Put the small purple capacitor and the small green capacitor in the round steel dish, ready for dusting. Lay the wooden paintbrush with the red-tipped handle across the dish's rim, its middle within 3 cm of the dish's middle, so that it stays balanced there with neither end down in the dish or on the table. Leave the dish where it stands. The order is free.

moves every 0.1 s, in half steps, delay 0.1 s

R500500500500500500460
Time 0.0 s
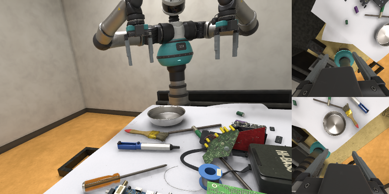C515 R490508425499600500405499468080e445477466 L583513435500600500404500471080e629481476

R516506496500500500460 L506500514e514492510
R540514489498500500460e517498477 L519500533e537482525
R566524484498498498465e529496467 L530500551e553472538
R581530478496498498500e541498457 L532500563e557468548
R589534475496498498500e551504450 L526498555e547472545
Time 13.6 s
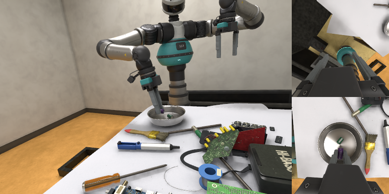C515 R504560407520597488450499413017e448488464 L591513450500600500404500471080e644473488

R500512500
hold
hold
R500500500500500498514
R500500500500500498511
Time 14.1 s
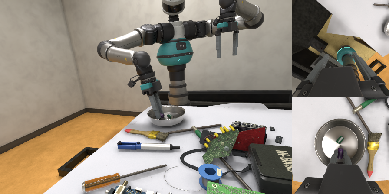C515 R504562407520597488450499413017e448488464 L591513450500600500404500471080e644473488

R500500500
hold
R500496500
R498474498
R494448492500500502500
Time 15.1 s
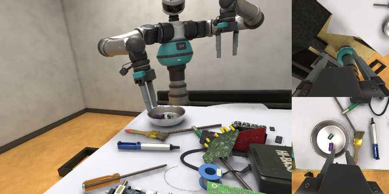C515 R493549395510599494451499413034e455486456 L591513450500600500404500471080e644473488

R452544447509498518500
R471544469
R488534488500500506500
R494520498
hold
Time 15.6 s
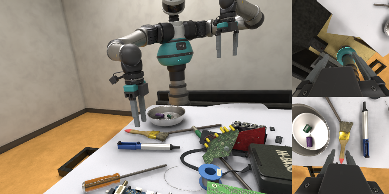C515 R485558386500600500453500412034e464490450 L591513450500600500404500471080e644473488

hold
hold
R498516488500498500500
R495532480
R498534486
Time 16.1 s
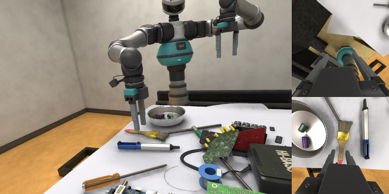C515 R484562384499600500453500412034e467491449 L591513450500600500404500471080e644473488

R498526496
R500514500
hold
hold
R498500500500500500466
hold
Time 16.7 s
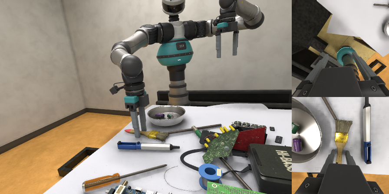C515 R484566383499600500454499411034e469493448 L591513450500600500404500471080e644473488

hold
hold
hold
hold
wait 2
R500472500e488482500
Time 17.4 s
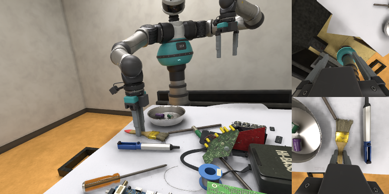C515 R484566383499600500454499411016e469493448 L591513450500600500404500471080e644473488

R504442502e480470501
R514424516e472468507
R529424531
R546446551
R562476566
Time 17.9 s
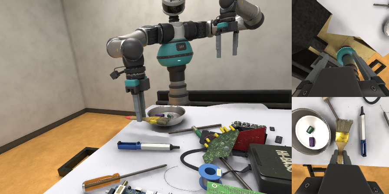C515 R487551387499600499454499411016e463486450 L591513450500600500404500471080e644474488

R568496574
R566506572
R554524558
R537536539
R521534519
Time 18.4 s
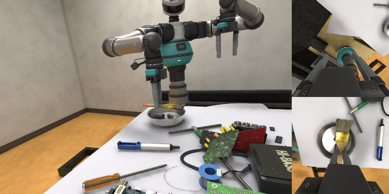C515 R504550404499600499453499412016e458487454 L591513450500600500404500471080e644474488

R506522506
R502512500
hold
hold
R500500500500500500516
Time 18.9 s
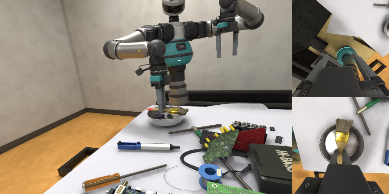C515 R506555407499600500454499411016e459489454 L591513450500600500404500471080e644474488

hold
hold
hold
R500496500
R500472502
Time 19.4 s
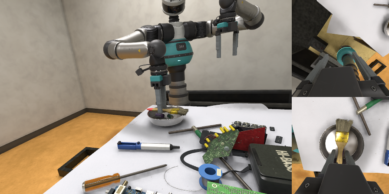C515 R506555407499600500454499411032e459489454 L591513450500600500404500471080e644474488

R500444504500500500540
R499422518500500500540e484466504
R499414536500500500539
R498422552
R498438560
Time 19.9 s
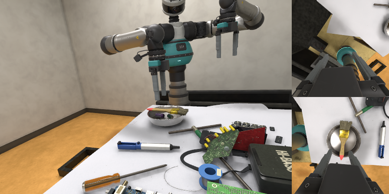C515 R506540411499600499454499411059e455483455 L591513450500600500404500471080e644474488

R497458548
R499476532
R498490516
hold
R500500500
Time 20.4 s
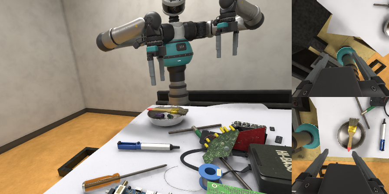C515 R506529422499600499453499411080e450479459 L591513450500600500404500471080e644474488

hold
hold
hold
hold
hold
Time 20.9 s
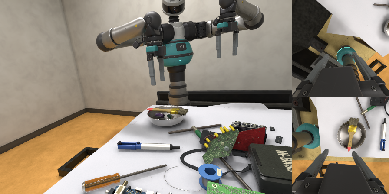C515 R506529422499600500453499411080e451480459 L591513450500600500404500471080e644474488

hold
hold
hold
hold
hold
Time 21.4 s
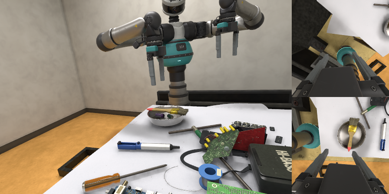C515 R506529422499600500453499411080e451480459 L591513450500600500404500471080e644474488

done
